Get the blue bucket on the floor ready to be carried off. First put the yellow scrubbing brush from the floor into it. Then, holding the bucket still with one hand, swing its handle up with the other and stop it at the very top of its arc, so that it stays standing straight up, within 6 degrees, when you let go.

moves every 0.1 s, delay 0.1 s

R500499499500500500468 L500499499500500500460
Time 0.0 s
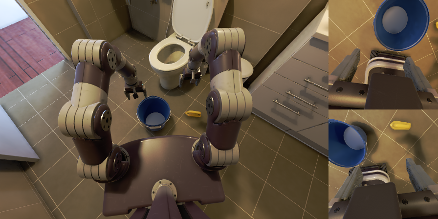C564 R537668378500600500599500511094e540561329 L456676359500600500599500511094e453562318

R501500500500499500500 L499499500501501500460
R502502500500497500500 L498499500502503500460
R504505501500495500500 L497499500503506500485
R506507501500493500500 L497499500504509500500
R508509502500491500500 L496499500505511500500
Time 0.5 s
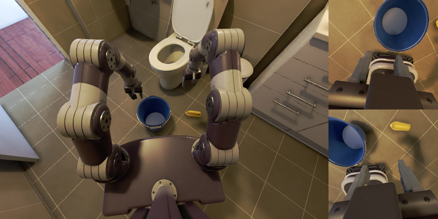C564 R539670378500600500598500517062e541563330 L455676359500600504600500502050e453561317

R510511502501489500500 L495499500506513501500
R511512502501487500500 L494498500507515501500
R512513502500487500500 L494498500507515502500
R512512503500487500500 L494497500507515502500
R512512503501487500500 L494497499507515503500
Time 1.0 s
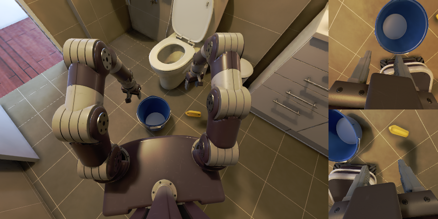C564 R545677380500600499592501539062e544568333 L452675360500599516597503476050e451559314

R512513503501487500500 L493496499508515503500
R512513503500488499500 L494497499508514503500
R513513503500488499500 L494496499507514504500
R512513502501487500500 L494495498507514505500
R512512503501487500500 L494495498507515505500
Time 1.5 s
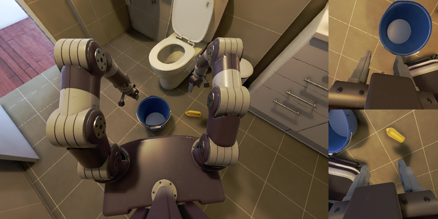C564 R551684382500600500580500560062e548574336 L449674359500596529587515453050e449557310

R512512502500487500500 L494495498507515505500
R512513502500488500500 L493494498507514506500e497497495
R512513502501488500500 L494493498507513506500e497496494
R512513502501487500500 L494493497507513507500e498497494
R511513503501487499500 L493493497507514507500e497496494
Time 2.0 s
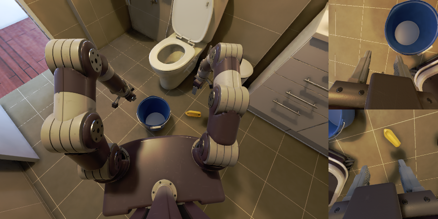C564 R558692383499600500564501577062e553581339 L446671358499591541569531435050e448555307

R512513503500487499500 L493493496507513508500
R512512503500487500500 L494492496507513508500
R512512503501488500500 L495492495506513509500
R512513503501488500500 L495491495506513509500
R512513503500487500500 L494491495507512509500
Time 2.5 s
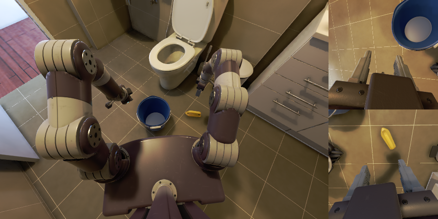C564 R564699385499600500544500590062e557588341 L443667356496585552546548425050e446552303

R511513503500487500500 L494490496507512509500
R511513503501487499500 L495490495506512510500
R511512503501488499500 L495490494506512511500
R510511502501489500500 L496490495506510510500
R508510502500490500500 L497491496505508508500
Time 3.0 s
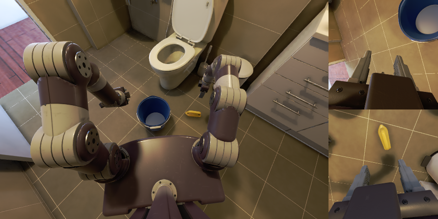C564 R570707387499600500522500597062e560596343 L440662354494578563519563424050e445550298

R507507502500492500500 L497493496504506507500
R506505501501495500500 L497495497503505505500
R504502500501497500500 L498496498502503503500
R501500500
hold
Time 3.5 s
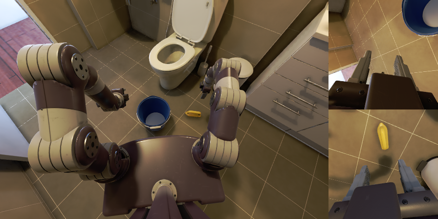C564 R572709388499600500513500599062e562600343 L439660353493574567508567426050e445550296

L500499500500500500500
hold
R500499500
hold
L499499499
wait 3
R500500500 L500501499
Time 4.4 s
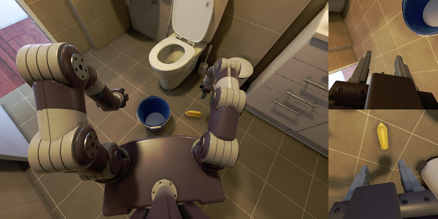C564 R572709388499600500513500599062e562600343 L439659353493574567508567426050e445550296

R500503500e499505500 L500504499e500504501
R500508499e499510500 L500508499e500509500
R499513499e499514500 L500513499e500514500
R499517499e500518501 L499517499e500518502
R500522499e500522501 L499522500e499522505
